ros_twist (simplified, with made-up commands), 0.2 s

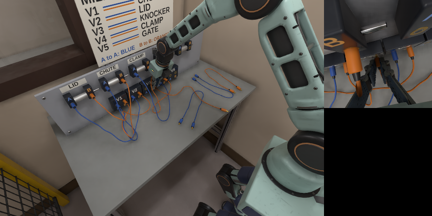R 667 -108 875, 38 -6 -92, -17 -99 0, 12. Camera 179 384 1420, 46 -51 -72, -77 -64 -4

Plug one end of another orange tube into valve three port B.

twist: {linear: {x: 0.048, y: -0.006, z: 0.007}, angular: {x: 0.00, y: 0.00, z: 0.00}}
gripper: {position: 0.000}
